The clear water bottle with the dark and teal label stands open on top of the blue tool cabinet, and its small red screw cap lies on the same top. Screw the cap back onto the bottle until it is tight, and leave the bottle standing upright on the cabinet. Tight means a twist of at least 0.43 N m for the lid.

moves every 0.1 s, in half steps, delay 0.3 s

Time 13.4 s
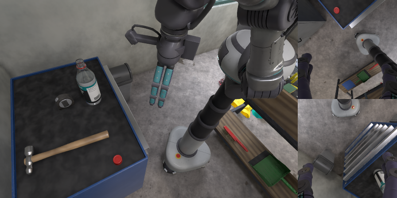C553 R535567388500600500469500405083t500450596i508549597m492549597e583529416 L506557300500600500531500595083t500550596i508451597m492451597e553530326

hold
R500504500 L500504500
R500516500e500516500 L500516500e500516500
R500532500e500534500 L502532500e500534500
R502544500e500544500 L502546500e502544502
R502554500e500544502 L500554500e501542504
R500550500e500542502 L500548500e502542502
R500542500e500542500 L500540500e500542500
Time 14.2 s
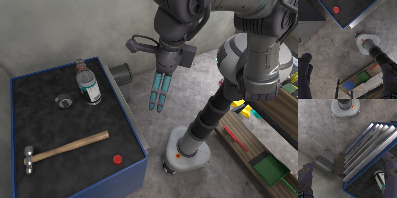C553 R535571388500600500469500405083t500450596i508549597m492549597e583532416 L506561300500600500531500595083t500550596i508451597m492451597e553533326

R500538500e500542500 L500538500e500542500
R502538500e500542500 L502540500e500542500
R502542500e500542500 L502542500e500542500
R500540500e500542498 L500540500e500542498
R500530500e500542498 L500530500e499542496
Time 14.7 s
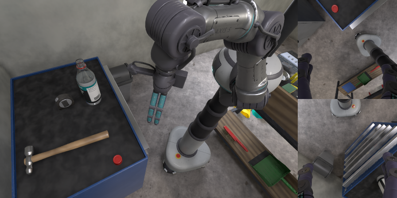C553 R535584388500600500469500405083t500450596i508549597m492549597e583544417 L506574300500600500531500595083t500550596i508451597m492451597e553545327

R500514500e500528498 L500514500e499528496
hold
hold
hold
hold
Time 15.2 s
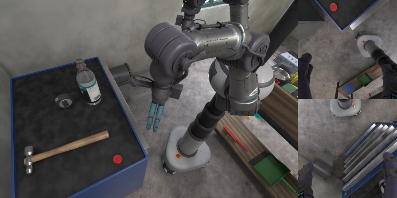C553 R535592388500600500469500405083t500450596i508549597m492549597e583554416 L506582300500600500531500595083t500550596i508451597m492451597e553555326

hold
L500502500
L492508499498500502500
L480516499495500505500
L468524498493502509500
L458532499490502513500e490508503
L446542499488502517500e486510502
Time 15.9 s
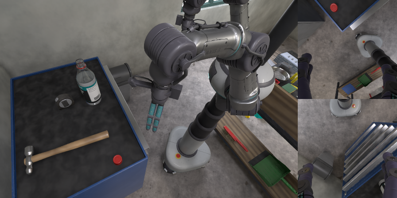C553 R535592388500600500469500405083t500450596i508549597m492549597e583554416 L505583300500600500531501595083t500550596i508451597m492451597e552555326

L437550502485504520500e481512504
L429556505485506524500e479514505
L424562511484506528500e477518507
L419566516486506530500e475520509
L418570524488508535500e473522509
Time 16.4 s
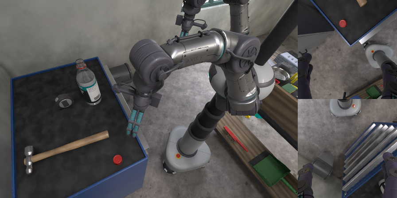C553 R535592388500600500469500405083t500450596i508549597m492549597e583554416 L492592300487599490532514594083t500550596i508451597m492451597e548558327

L419572532491510537500e473524509
L422570543495510542500e473526509
L429568551498512544500e475526509
L438566561502512545500e475528507
L447562568506512545500
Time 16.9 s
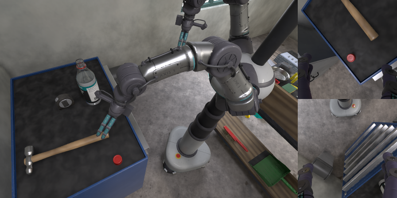C553 R535592388500600500469500405083t500450596i508549597m492549597e583554416 L471611305459589481531534589083t500550596i508451597m492451597e541564329

L456556573510512546500
L468546575514512546500
L478530578522510547500e483528510
L490516581528508546500e486524516
L500508583533510542500e488522517
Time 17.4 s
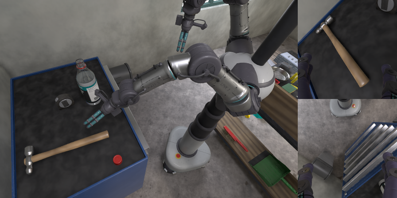C553 R535592388500600500469500405083t500450596i508549597m492549597e583554416 L455626320428569488526542587083t500550596i508451597m492451597e534571332

L509504576533510539500e490522515
L515500570534512535500e490522513
L520496563534512531500e492518513
L523494555531512526500e493516511
L523496545528510522500e495516509
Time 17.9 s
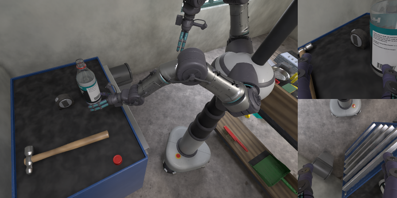C553 R535592388500600500469500405083t500450596i508549597m492549597e583554416 L452632343406532509518527595083t500550596i508451597m492451597e531578336

L522496535524510517500e495514507
L517494526519508512500
L512496518513506510500
L507498509
hold
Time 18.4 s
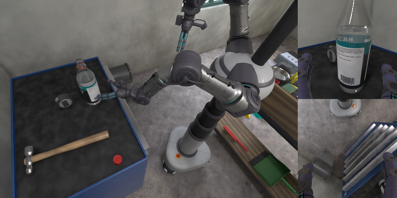C553 R535592388500600500469500405083t500450596i508549597m492549597e583554416 L457631356403508523523507597083t500550596i508451597m492451597e529582338

hold
L494500501
L483500504
L467498508
L454498510
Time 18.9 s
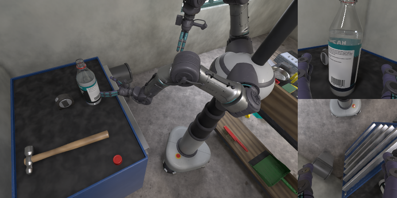C553 R535592388500600500469500405083t500450596i508549597m492549597e583554416 L459630360404500527527500596083t500550596i508451597m492451597e529583339

L444498511
L442498511
L444498511
L448498512
L459498509
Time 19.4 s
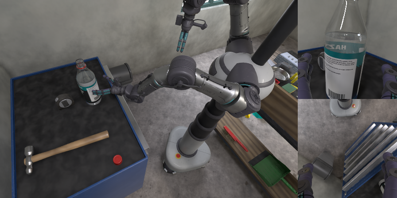C553 R535592388500600500469500405083t500450596i508549597m492549597e583554416 L449630362404500527527501596083t500550596i508451597m492451597e527589339

L469498508
L479500505
L487500504
hold
hold
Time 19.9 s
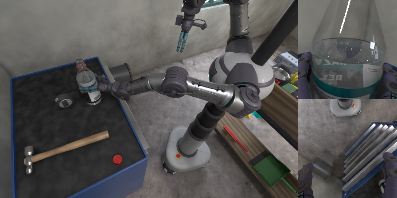C553 R535592388500600500469500405083t500450596i508549597m492549597e583554416 L438630364404500527527500596083t500550596i508451597m492451597e524601340

L500498500
hold
hold
Lt500498500i500502500m500502500
Lt500495500i500505500m500505500
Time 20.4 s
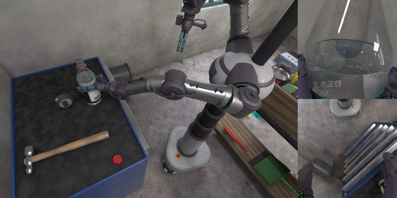C553 R535592388500600500469500405083t500450596i508549597m492549597e583554416 L435630365404500527527500596083t500550596i508451597m492451597e524603340

Li500505500m500505500
Lt500495500i500505500m500505500
Lt500496500i500505500m500505500
Lt500496500i500505500m500505500
Li500502500m500505500
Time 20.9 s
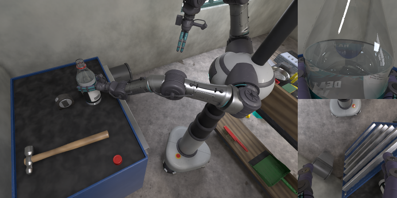C553 R535592388500600500469500405083t500450596i508549597m492549597e583554416 L435630365404500527527500596078t500545596i508456597m492456597e524603340

Lt500497500i500499500m500499500
Lt500494501i500507501m500506501
Lt500475500i500522501m500521501
Lt500460492i500536496m500535496
Lt500456489i500538494m500538494
Lt500457487i500538493m500538493
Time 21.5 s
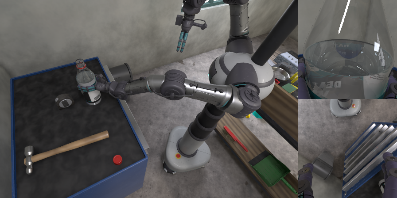C553 R535592388500600500469500405083t500450596i508549597m492549597e583554416 L435630365404500527527501596071t500541596i508459597m492459597e524604340

Lt500458486i500537492m500537492
hold
hold
hold
L502492500
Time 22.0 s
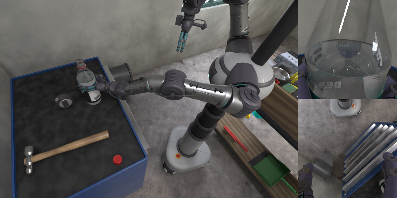C553 R535592388500600500469500405083t500450596i508549597m492549597e583554416 L435630365404500527527500596061t500536596i508464597m492464597e524604340

L502486498
L504474497
L511468491
L525470481
L536480472
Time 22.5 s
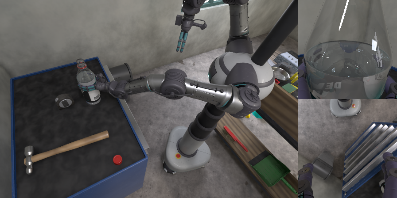C553 R535592388500600500469500405083t500450596i508549597m492549597e583554416 L435629365404501527527500596061t500536596i508464597m492464597e524602340

L544490467e512444485
L549494464
L549498464
L542504467
L529512477
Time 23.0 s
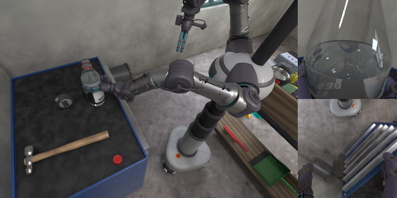C553 R535592388500600500469500405083t500450596i508549597m492549597e583554416 L443624359404500527527501596061t500536596i508464597m492464597e526589337

R502500500 L516520488
L506520497
L502516500
L502510500
hold
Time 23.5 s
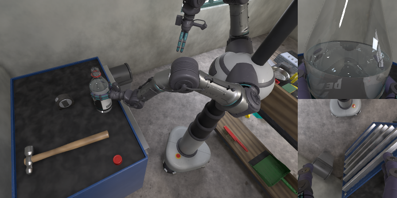C553 R535592388500600500469500405083t500450596i508549597m492549597e583554416 L451628353404500527527500596061t500536596i508464597m492464597e527584333

L502502500
hold
hold
L502504498t500477498i500519499m500519499
Lt500500499i500500501m500500501
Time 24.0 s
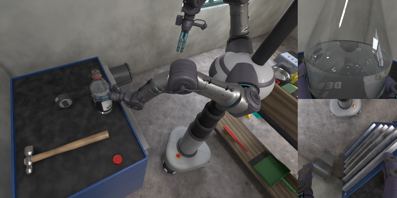C553 R535592388500600500469500405083t500450596i508549597m492549597e583554416 L451629353404500527527501596061t500536596i508464597m492464597e526586333

Lt500501500i500499500m500499500
hold
Lt500499501i500501500m500501500
Li500501500m500501500
Lt500502501i500497501m500497501
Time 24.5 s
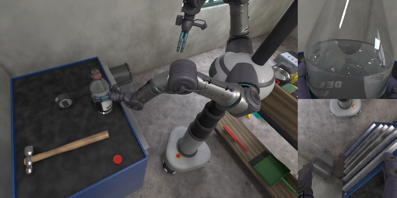C553 R535592388500600500469500405083t500450596i508549597m492549597e583554416 L451630353404500527527501596067t500539595i508461597m492461597e526586333

Lt500506500i500492500m500492500
Lt500510500i500489500m500489500
Li500493500m500493500
Lt500504500i500498500
Lm500502500
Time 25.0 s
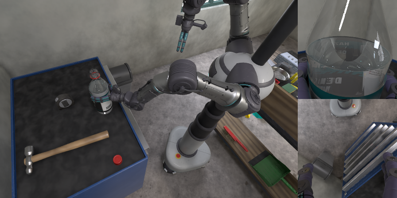C553 R535592388500600500469500405083t500450596i508549597m492549597e583554416 L451630353404500527527501596075t500543596i508457597m492457597e526586333

hold
hold
hold
Lm500499500
L500498500
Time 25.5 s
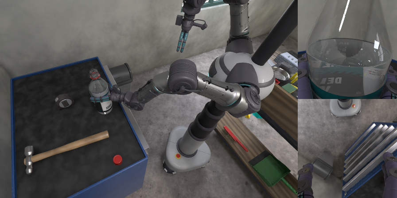C553 R535592388500600500469500405083t500450596i508549597m492549597e583554416 L451630352404500527527500596083t500551596i508451597m492452597e526586333

hold
L506498499
L517498496
L533498492
L550496486
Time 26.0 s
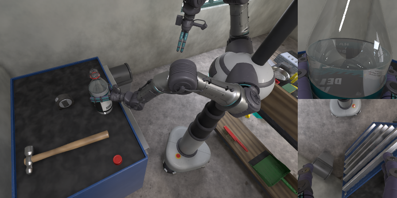C553 R535592388500600500469500405083t500450596i508549597m492549597e583554416 L451630353404500527527500596083t500551596i508451597m492450597e526586333

L563496482
L567498480500498498500e515468494
L560500473501496494500e515470492
L547502462502492488500e516472484
L535506450501486480500
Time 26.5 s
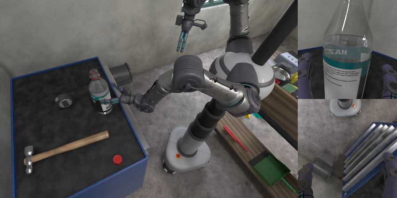C553 R535592388500600500469500405083t500450596i508549597m492549597e583554416 L463629349404501526526500596083t500551596i508451597m492450597e529580331

L526510441500482472500
L520512436500480470500
L518512434502480470500
L518512434500480468500
L518512434500480468500
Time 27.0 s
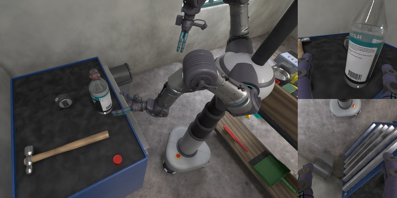C553 R535592388500600500469500405083t500450596i508549597m492549597e583554416 L474631337403517515515496599083t500551596i508451597m492450597e533572326

L518512436500480468500
L518512436500480470500
L518512434500480470500
L516512434500480468500
L516514436500480468500
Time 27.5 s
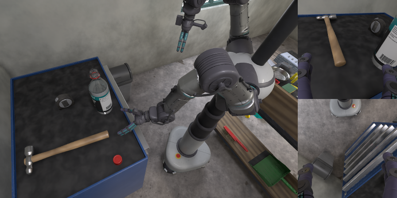C553 R535592388500600500469500405083t500450596i508549597m492549597e583554416 L478635321409542500497494600083t500551596i508451597m492450597e539566319

L516512438500480470500
L515510447501482476500
L511506461500488482500
L507504477499492490500
hold
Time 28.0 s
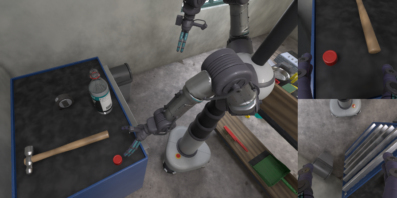C553 R535592388500600500469500405083t500450596i508549597m492549597e583554416 L483639301428567484476498597083t500551596i508451597m492450597e543563315

hold
hold
L498502500500498500500t500496500i500504500m500504500
L498506500500496500500t500492500i500507500m500507500
L496514499500492500500t500490500i500510500m500510500
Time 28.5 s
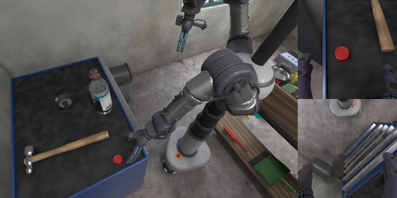C553 R535592388500600500469500405083t500450596i508549597m492549597e583554416 L485640297433572480471500596083t500551596i508451597m492450597e543563315

L494520497500488502500t500489500i500510499m500510499
L494522497498486502500t500491500i500510499m500510499
L492522497498486502500t500492500i500510500m500510500
L492522497500486502500t500494500i500504500m500505500
L494522497500486502500t500495500i500505500m500505500e476524529
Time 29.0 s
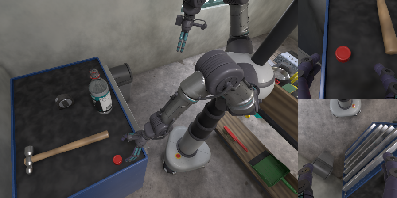C553 R535592388500600500469500405083t500450596i508549597m492549597e583554416 L483643297434571475465500594065t500539596i508463597m492462597e540565317

L494524497500486502500t500497500i500501500m500501500
L492524497500486502500t500494500i500510499m500510499
L490522497500488502500t500503500i500501500m500501500
L489522495500492500500t500501500i500501500m500501500
L487522492500494500500t500498500i500502500m500502500
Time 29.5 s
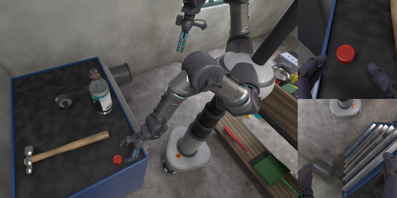C553 R535592388500600500469500405083t500450596i508549597m492549597e583554416 L482650296437570466453500588050t500531596i508470597m492470597e534571324

L483520490t500497500i500499500m500499500
L483518488
L485518490
L489514493
L493508495
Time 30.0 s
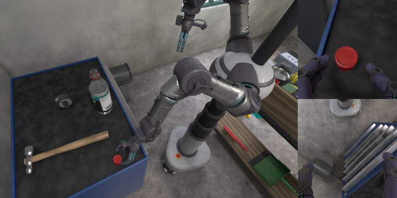C553 R535592388500600500469500405083t500450596i508549597m492549597e583554416 L478656294439570463448500585044t500529596i508474597m492474597e530578326

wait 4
Lt500499500i500502500m500502500
Lt500495500i500505500m500505500
hold
Lt500495500i500505500m500505500
Lt500495500i500505500m500505500
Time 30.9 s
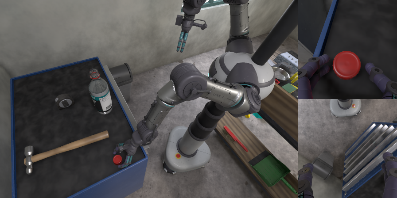C553 R535592388500600500469500405083t500450596i508549597m492549597e583554416 L476658292439570463448500585045t500528596i508472597m492472597e528582325

Lt500494500i500505500m500505500
Lt500494500i500505500m500505500
Lt500498499i500501500m500501500
Lt500494498i500504499m500504499
Lt500492497i500506498m500506498
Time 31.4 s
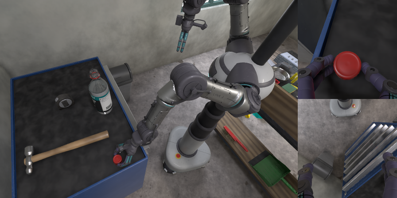C553 R535592388500600500469500405083t500450596i508549597m492549597e583554416 L476658292439570463448500585033t500522596i508478597m492479597e528582325

hold
Lt500492498i500506499m500506499
hold
hold
L500494500
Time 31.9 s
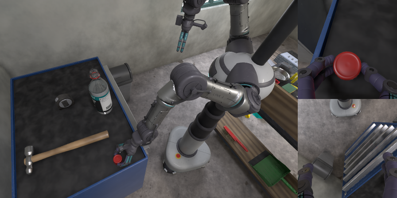C553 R535592388500600500469500405083t500450596i508549597m492549597e583554416 L476658292439570463448500585030t500521596i508480596m492480596e528582325

L500488502
L499476506500504500500
L500464514500506500500
L498452528500510500500
L497442540500516500500
